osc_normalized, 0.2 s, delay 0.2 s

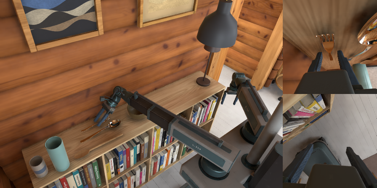R 371 -424 833, 0 0 -100, -62 -79 0, 80. L 680 493 905, 0 72 -70, -100 1 0, 36. Camera -192 807 1893, 61 -46 -64, -58 -82 2

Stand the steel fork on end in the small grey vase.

[0.000, 0.000, 0.000, 0.000, 0.000, 0.000, -1.00, 0.000, -0.004, -0.002, 0.000, 0.000, 0.000, 1.00]
